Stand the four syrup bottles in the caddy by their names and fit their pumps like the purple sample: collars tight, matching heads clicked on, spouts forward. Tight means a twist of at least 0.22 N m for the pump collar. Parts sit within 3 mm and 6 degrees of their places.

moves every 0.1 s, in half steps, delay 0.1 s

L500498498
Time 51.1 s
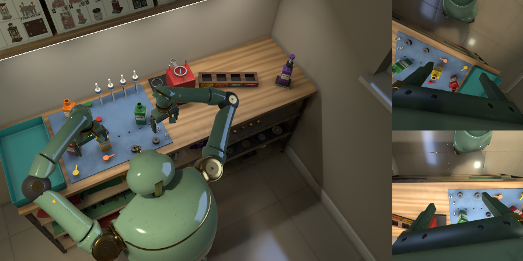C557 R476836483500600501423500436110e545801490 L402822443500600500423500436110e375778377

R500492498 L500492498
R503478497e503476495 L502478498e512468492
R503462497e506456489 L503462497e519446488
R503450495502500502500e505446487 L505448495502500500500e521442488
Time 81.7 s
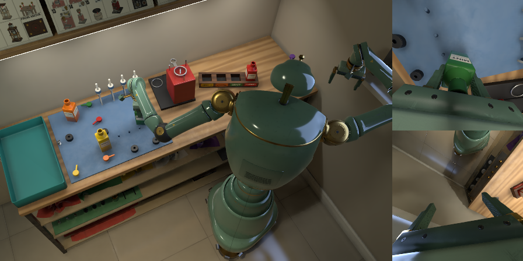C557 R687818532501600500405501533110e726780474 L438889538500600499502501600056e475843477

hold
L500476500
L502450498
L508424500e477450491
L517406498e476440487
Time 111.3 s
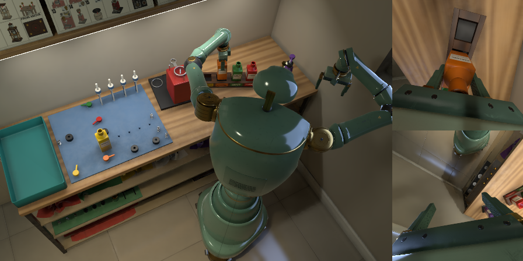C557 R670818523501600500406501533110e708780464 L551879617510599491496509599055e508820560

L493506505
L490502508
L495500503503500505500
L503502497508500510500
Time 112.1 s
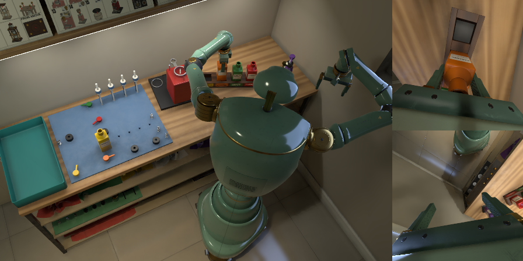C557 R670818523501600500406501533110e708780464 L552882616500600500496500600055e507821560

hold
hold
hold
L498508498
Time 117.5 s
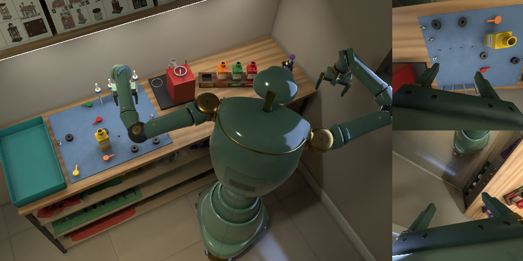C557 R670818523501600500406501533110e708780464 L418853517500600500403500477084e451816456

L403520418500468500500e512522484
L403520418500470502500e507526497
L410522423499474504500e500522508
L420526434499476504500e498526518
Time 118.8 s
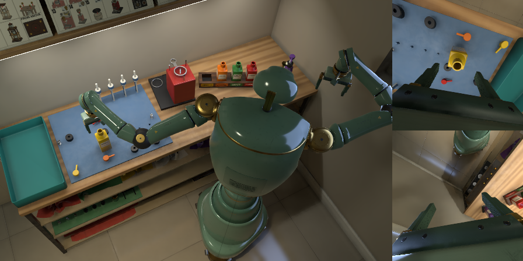C557 R670818523501600500406501533110e708780464 L393865495500600500413500450084e453827458

L502544500
L502558500
L500560498e512542513
L500562498e513542515
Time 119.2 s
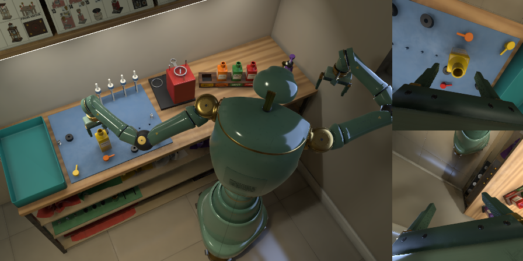C557 R670818523501600500406501533110e708780464 L393879495500600500413500450084e455834460

L500560500500500500487e511534515
L500550500
L500536498
L500518498
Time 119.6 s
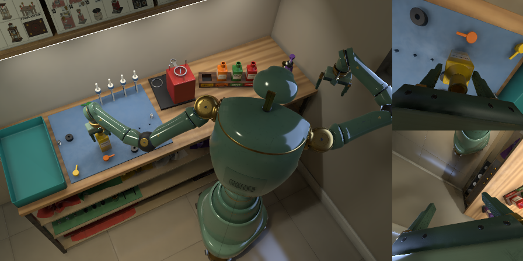C557 R670818523501600500406501533110e708780464 L393888495500600500413500450071e457840462

hold
L500500500
L500500500500500500490
hold
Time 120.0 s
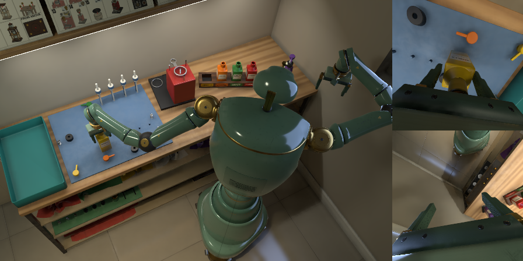C557 R670818523501600500406501533110e708780464 L394889495500600500413500450061e457840462

hold
hold
L500498500500500500460
L500500500500500500460
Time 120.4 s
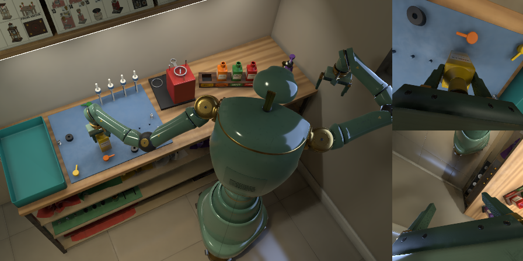C557 R670818523501600500406501533110e708780464 L393889495500600500413500450055e457840462

L500500500500500500490
L500500500500500500490
L500500500500500500490
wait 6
L500502500
hold
hold
L500478500
L500450500500498500500
L500422500500494500500
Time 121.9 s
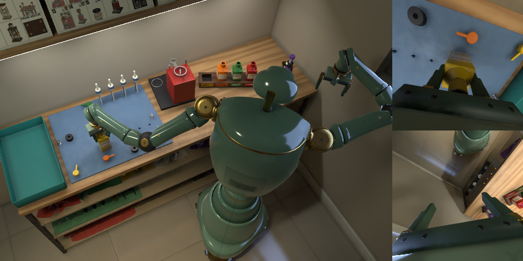C557 R670818523501600500406501533110e708780464 L393886495500600500413500450055e456838461

L500402500500492500500e483450486
L500392500500492500500e478438489
L502392500500492498500e481426486
L509392504500490498500e484414480
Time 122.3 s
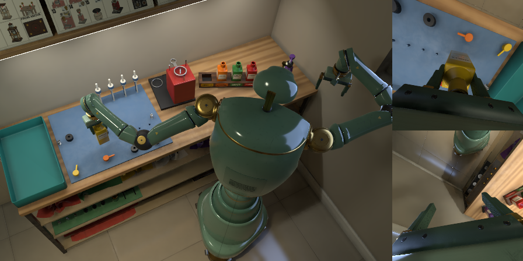C557 R670818523501600500406501533110e708780464 L393864495500600500416500445055e452824457

L521392509500490500500e490414479
L537400516500490500500e497416477
L555410522500488500500e506416471
L573426530500488498500e513424470
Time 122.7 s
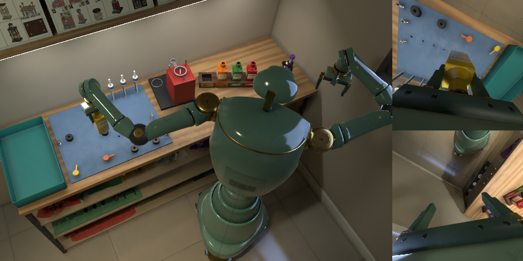C557 R670818522501600500406501533110e708780464 L399841498499600500421499438055e452806451

L586442535500488498500e514434474
L592458538500488498500e515444479
L597470542501486496500e516448485
L601474543501486496500e514450491
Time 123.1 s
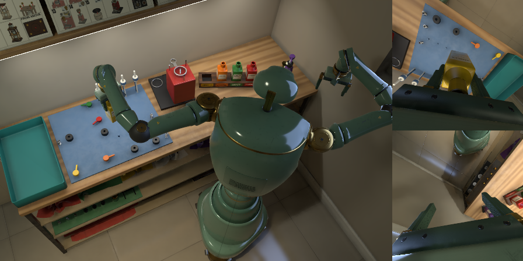C557 R670818522501600500406501533110e708780464 L421829507499600500428499430055e455793446

L601474543500486498500e511450498
L600474540500486498500e509450504
L600476540500486498500e508450512
L599476542502486498500e508450518
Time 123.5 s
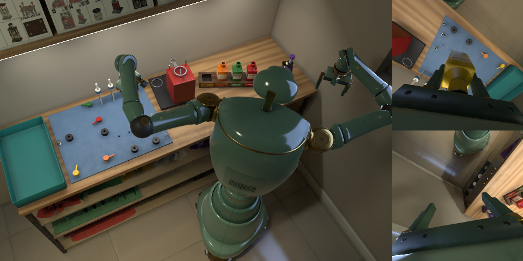C557 R670818522501600500406501533110e708780464 L443823516498600499436498423055e457782447

L601476544502486498500e505452526
L601476543501484496500e494466538
L599476542501484496500e492466545
L601476543502486498500e492466554
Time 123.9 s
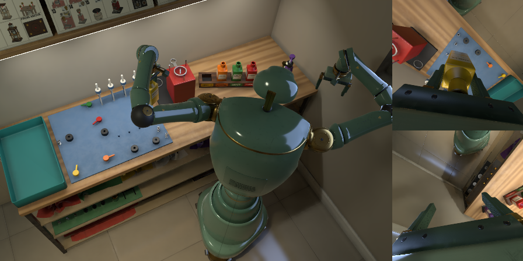C557 R670818523501600500406501533110e708780464 L462819525499600500444499417055e457772455

L601476543500486498500e493468562
L599476542500484498500e507450563
L586478539502486498500e531426548
L550486523e527446524
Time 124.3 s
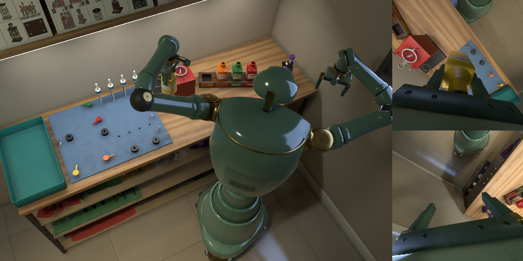C557 R670818523501600500406501533110e708780464 L486813535498600500455499411055e460760468

L517494508e509484504
hold
hold
hold
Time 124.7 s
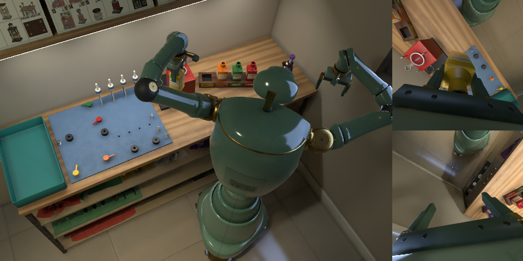C557 R669818523501600500406501533110e708780464 L488813536499600501455500411055e461758469

L500502500
L500508502500502500500
L498520508500504500500e481520514
L497530514500506500500e470534524
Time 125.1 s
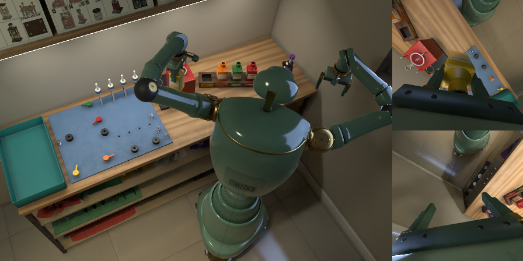C557 R670818522501600500406501533110e708780464 L488814537499600501454500411055e459760470

L502540519500510500500e464544533
L510546521500512500500e464554545
L517552524500516500500e463562555
L525552528502518500500e466570564
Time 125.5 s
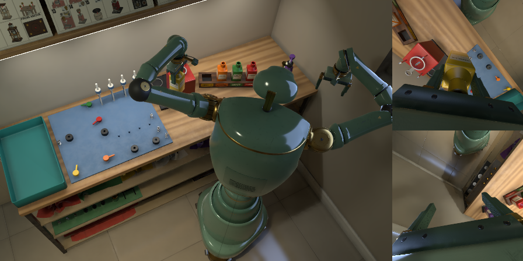C557 R670818523501600500406501533110e708780464 L489826542499600500446500416055e451772481

L532552530502520500500e472576574
L541550529500524500500e480584584
L550548531500526500500e490588592
L560546534500528500500e503586599
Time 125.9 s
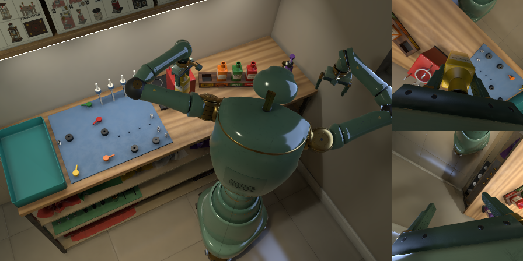C557 R670818523501600500406501533110e708780464 L497836548500600501434500425055e447790499

L571544532500532500500e517574602
L577538531500536500500
L582532528500538498500e539540594
L585528525500538498500e546524588
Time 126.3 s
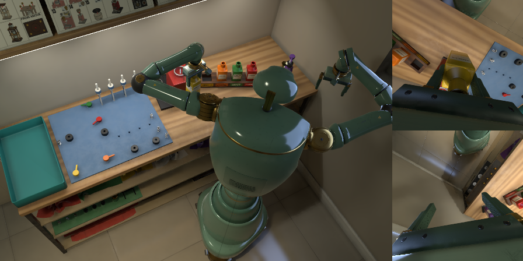C557 R670818523501600500406501533110e708780464 L513846555499600500417499445055e453804521

L588522521500540498500e552500583
L588516519500540498500e559490578
L582510518500540498500e559484568
L573506512500536498500e552480554
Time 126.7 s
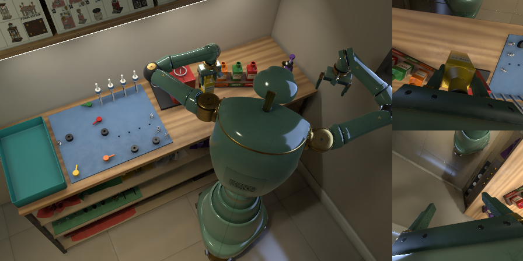C557 R670818523501600500406501533110e708780464 L532851561499600500404499473055e466803539

L558502508500530498500e544480540
L544502505500524498500e533482528
L530500504500516498500
L514498501500508498500
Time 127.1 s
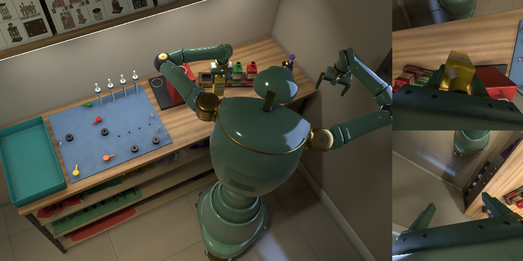C557 R670818523501600500406501533110e708780464 L544851563500600500400500494055e475799547

L504498499
hold
hold
L486500519
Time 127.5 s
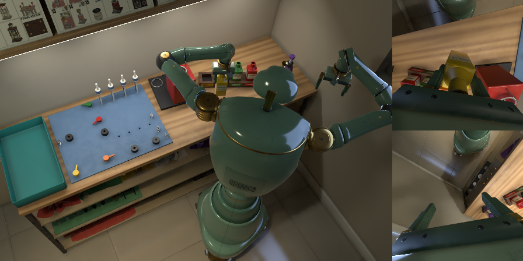C557 R670818523501600500406501533110e708780464 L545851563500600500400500496055e475799547

L471500541
L456498560
L447500574
L450508581
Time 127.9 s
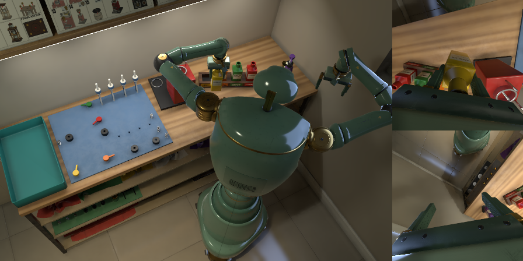C557 R670818523501600500406501533110e709780464 L535852578501600500400501496055e471800544

L457516585
L469530587
L481542586
L492554582
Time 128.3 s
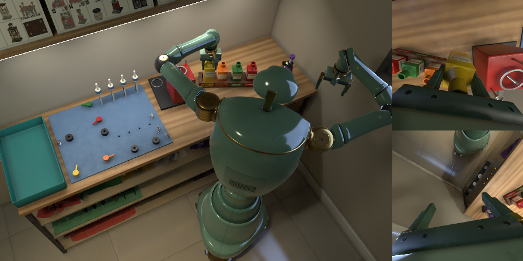C557 R670818523501600500406501533110e709780464 L529858595500600499400500496055e475804547

L502560576502498500500
L507560573
L507558571502500500500
L504546556
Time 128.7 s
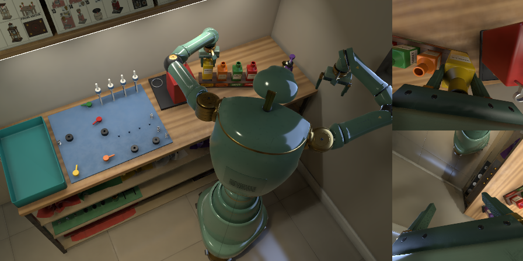C557 R670818523501600500406501533110e708780464 L530873613500600498400500496055e487811554

L504534538
L504516519
L503504505
hold
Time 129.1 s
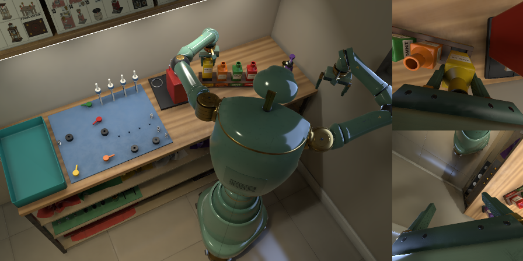C557 R670818523501600500406501533110e708780464 L530876617500600500400500495055e492813556

hold
hold
L499500496495500495500
L497502493490500490500
L495508497488500487500
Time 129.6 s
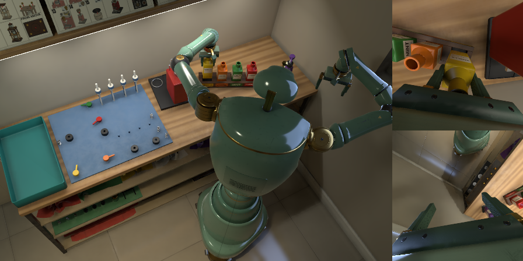C557 R670818523501600500406501533110e708780464 L530877616504600496400504495055e492814556

L496512499488500487500
L498514500492500492500
L498512502497500495500
L493506505498500498500
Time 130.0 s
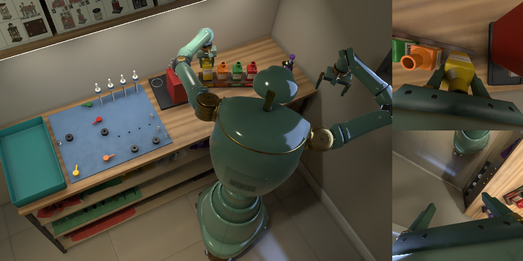C557 R670818523501600500406501533110e708780464 L529880616511599490401510495055e494816556

L490502508500500500500
L495502503505500505500
L503502497510500510500
L506504493514500513500
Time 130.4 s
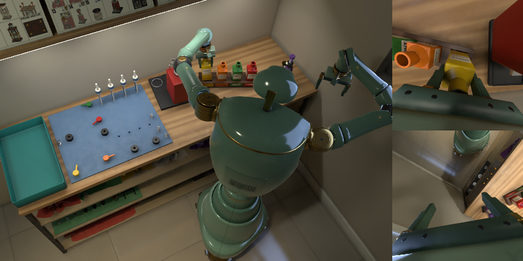C557 R670818523501600500406501533110e709780464 L528881617507599493400507496055e493816556

L508506493514500513500
L506508493508500510500
L503510497505500505500
hold
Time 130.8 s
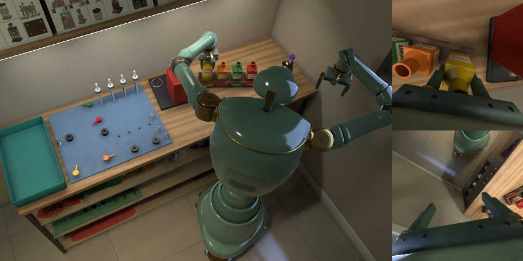C557 R670818523501600500406501533110e708780464 L530882616500600499400500496055e491816556

L500500498
hold
hold
L500508498
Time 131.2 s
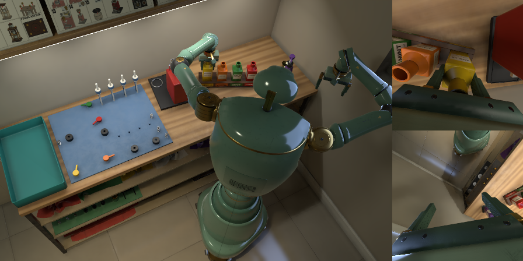C557 R670818523501600500406501533110e708780464 L530883615500600500400500496055e491816555

L500518498
L500520498
L502518498
L500514498
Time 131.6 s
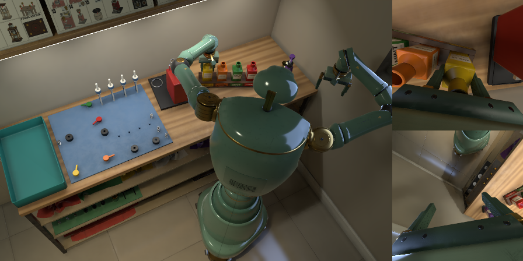C557 R670818523501600500406501533110e708780464 L530887615500600500400500496055e492818555

L500508498
hold
hold
L500502500498500500515
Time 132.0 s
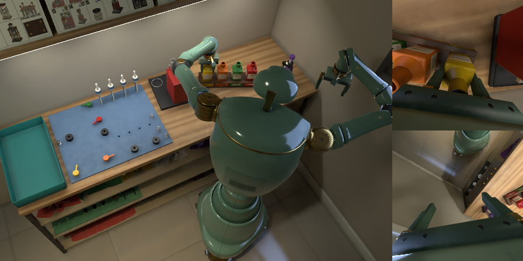C557 R670818523501600500406501533110e708780464 L530888615500600500400500496055e492819555

hold
hold
hold
hold
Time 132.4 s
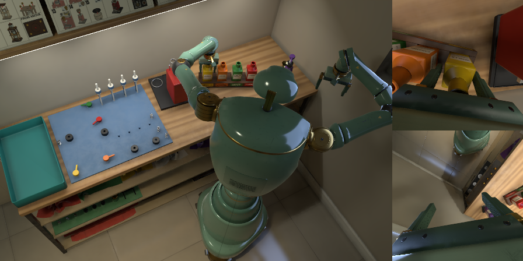C557 R670818523501600500406501533110e708780464 L530889615500600499400500496070e493819556

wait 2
L500476500
L500452498
L498430498
L496414499500500500495e485454501
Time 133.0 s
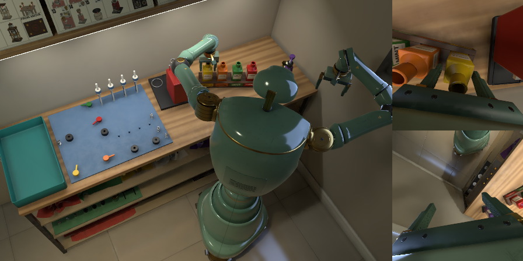C557 R670818523501600500406501533110e708780464 L530879615500600499400500496070e491815555

L484398507
L466392515500500500492
L432408528
L404432536500500502490
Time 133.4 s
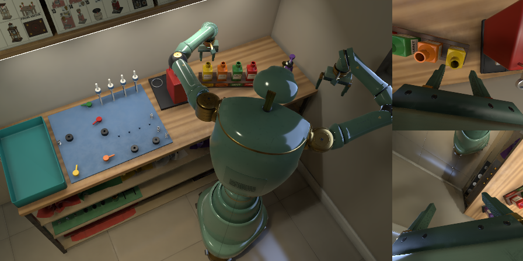C557 R670818523501600500406501533110e708780464 L522858619500600500400500496057e488805555

L390446533
L384450524500500500489
L381460503
L378472479
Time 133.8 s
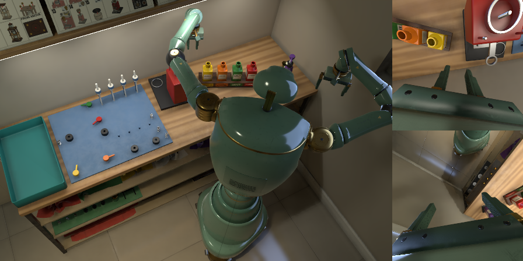C557 R670818523501600500406501533110e708780464 L497847623501600500400500496036e483801553

L378486459
L383494446
L384496440
L386498438500500502503
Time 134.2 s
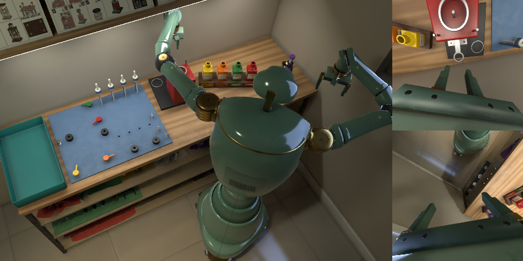C557 R670818523501600500406501533110e708780464 L474845614500600500400500496036e468801541

L386498438
L386498438498498500496
L386500438
L390504441
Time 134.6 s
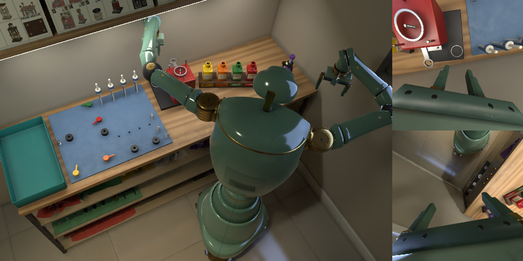C557 R670818523501600500406501533110e708780464 L446845599500600500400500495035e458802529

L401522446
L418544455
L449554472500500502500
L480550489
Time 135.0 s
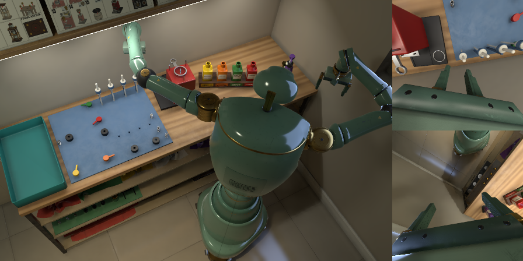C557 R670818522501600500406501533110e708780464 L429852589500600499400500495035e454803522

L495530497
hold
hold
hold
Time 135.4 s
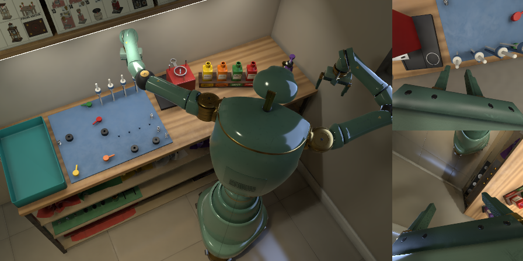C557 R670818523501600500406501533110e708780464 L427857589500600499400500495035e453804522

hold
L502512500
L502528498
L500546498
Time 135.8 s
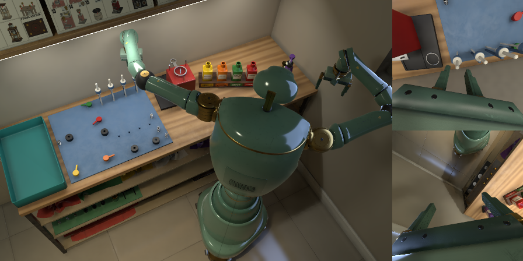C557 R670818523501600500406501533110e708780464 L428860589500600499400499495035e453804521

L500556498502500500490
L500552500
L500540500
L500522498
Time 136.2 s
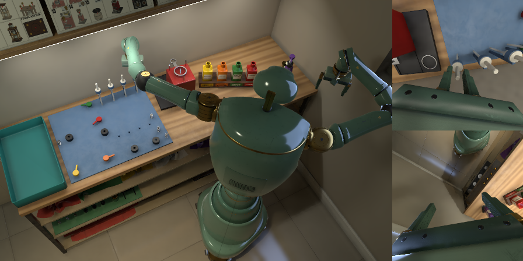C557 R670818523501600500406501533110e708780464 L428872589499600500400499495025e454806522

hold
hold
L500498500500500500490
hold
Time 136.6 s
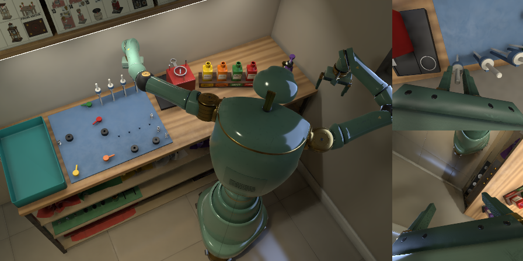C557 R670818523501600500406501533110e708780464 L428872589499600500400499495015e454806522

hold
hold
L500500500500500500485
hold
hold
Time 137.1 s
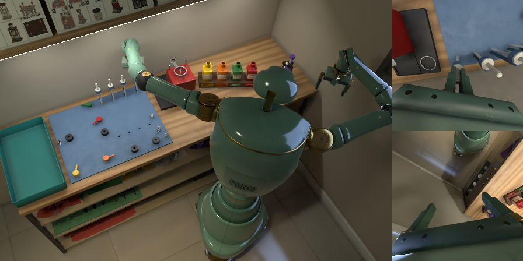C557 R670818523501600500406501533110e708780464 L428872589499600500400499495009e454807522

hold
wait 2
L500478498
L500454498
L500432498
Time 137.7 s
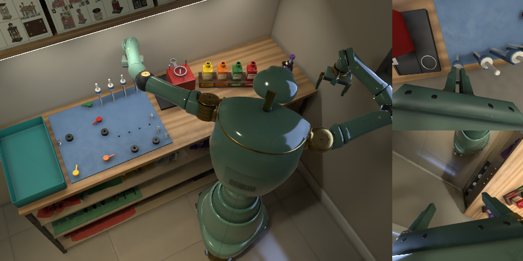C557 R670818523501600500406501533110e708780464 L428867589499600500400499495009e453806521

L500416500
L500404500
L500396498
L503394497
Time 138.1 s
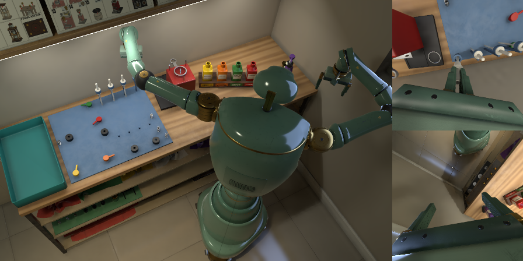C557 R670818523501600500406501533110e708780464 L428847589500600500400500495009e453803522

L508402490498502500500
L535436463500506500500
L559474435500508500500
L571494417498510500500e462512410
